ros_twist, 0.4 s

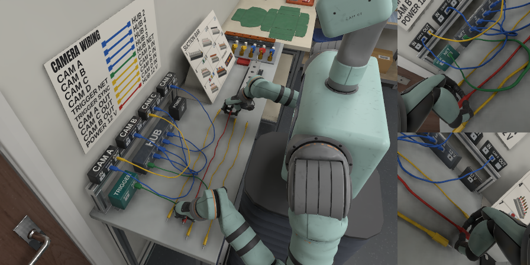R 316 -326 7, 0 1 -100, 100 -6 0, 0, tips 14 30 88, 16 48 90, 6 37 59. L 311 205 6, 0 0 -100, -100 -1 0, 0, tips 15 -30 89, 16 -47 90, 6 -37 59. Base. Camera 130 573 829, 24 -65 -72, -93 -35 0

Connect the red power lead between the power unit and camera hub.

right_twist: {linear: {x: 0.000, y: 0.001, z: 0.081}, angular: {x: 0.00, y: 0.00, z: 0.00}}
right_gripper: {position: 0.000}
right_thumb: {thumb_x: 0.000, thumb_y: 0.000, thumb_z: 0.000}
right_index: {index_x: 0.000, index_y: 0.000, index_z: 0.000}
right_middle: {middle_x: 0.000, middle_y: 0.000, middle_z: -0.004}
left_twist: {linear: {x: 0.000, y: -0.001, z: 0.079}, angular: {x: 0.00, y: 0.00, z: 0.00}}
left_gripper: {position: 0.000}
left_thumb: {thumb_x: 0.000, thumb_y: 0.000, thumb_z: 0.000}
left_index: {index_x: 0.000, index_y: 0.000, index_z: 0.000}
left_middle: {middle_x: 0.000, middle_y: 0.000, middle_z: -0.004}
cmd_vel: {linear: {x: 0.000, y: 0.000}, angular: {z: 0.000}}
